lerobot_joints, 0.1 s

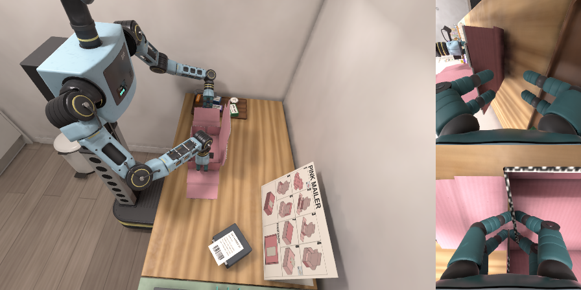R joints 29 18 -57 83 34 -86 -45, 423 -82 26, 0 0 -100, -7 100 0, 0, tips 19 1 127, 19 15 130, -19 7 130, -19 -7 130. L joints 8 35 -4 64 91 -88 -108, 415 283 67, 4 -83 -56, -3 56 -83, 40, tips 19 28 113, 19 -28 114, -19 -28 114, -19 29 114. Torso joints 828. Base. Camera 481 -644 950, 1 61 -79, 100 6 6
{"right_j1.pos": 29.1, "right_j2.pos": 18.4, "right_j3.pos": -57.3, "right_j4.pos": 83.2, "right_j5.pos": 34.0, "right_j6.pos": -86.3, "right_j7.pos": -44.6, "right_grip.pos": 0, "right_thumb_x.pos": 18.7, "right_thumb_y.pos": 1.2, "right_thumb_z.pos": 127.2, "right_index_x.pos": 18.6, "right_index_y.pos": 15.4, "right_index_z.pos": 129.8, "right_middle_x.pos": -18.6, "right_middle_y.pos": 7.3, "right_middle_z.pos": 130.1, "right_ring_x.pos": -18.6, "right_ring_y.pos": -6.8, "right_ring_z.pos": 130.0, "left_j1.pos": 7.9, "left_j2.pos": 34.6, "left_j3.pos": -4.1, "left_j4.pos": 63.7, "left_j5.pos": 91.3, "left_j6.pos": -88.5, "left_j7.pos": -108.0, "left_grip.pos": 36, "left_thumb_x.pos": 18.6, "left_thumb_y.pos": 28.2, "left_thumb_z.pos": 113.1, "left_index_x.pos": 18.6, "left_index_y.pos": -28.3, "left_index_z.pos": 114.0, "left_middle_x.pos": -18.6, "left_middle_y.pos": -28.5, "left_middle_z.pos": 114.0, "left_ring_x.pos": -18.6, "left_ring_y.pos": 28.7, "left_ring_z.pos": 114.1, "t1.pos": 828.5, "forward.pos": 0.0, "left.pos": 0.0, "turn_left.pos": 0.0}

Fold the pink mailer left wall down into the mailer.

{"right_j1.pos": 29.2, "right_j2.pos": 18.2, "right_j3.pos": -57.4, "right_j4.pos": 82.8, "right_j5.pos": 34.0, "right_j6.pos": -86.2, "right_j7.pos": -44.7, "right_grip.pos": 0, "right_thumb_x.pos": 19.0, "right_thumb_y.pos": 10.3, "right_thumb_z.pos": 121.7, "right_index_x.pos": 18.6, "right_index_y.pos": 5.4, "right_index_z.pos": 126.5, "right_middle_x.pos": -18.6, "right_middle_y.pos": -3.7, "right_middle_z.pos": 125.1, "right_ring_x.pos": -18.6, "right_ring_y.pos": 4.6, "right_ring_z.pos": 124.3, "left_j1.pos": 5.5, "left_j2.pos": 32.4, "left_j3.pos": -5.1, "left_j4.pos": 70.9, "left_j5.pos": 89.9, "left_j6.pos": -85.5, "left_j7.pos": -102.8, "left_grip.pos": 28, "left_thumb_x.pos": 18.6, "left_thumb_y.pos": 22.8, "left_thumb_z.pos": 110.8, "left_index_x.pos": 18.6, "left_index_y.pos": -20.3, "left_index_z.pos": 110.7, "left_middle_x.pos": -18.6, "left_middle_y.pos": -20.5, "left_middle_z.pos": 110.7, "left_ring_x.pos": -18.6, "left_ring_y.pos": 20.1, "left_ring_z.pos": 110.3, "t1.pos": 828.0, "forward.pos": -0.1, "left.pos": -0.1, "turn_left.pos": 0.0}
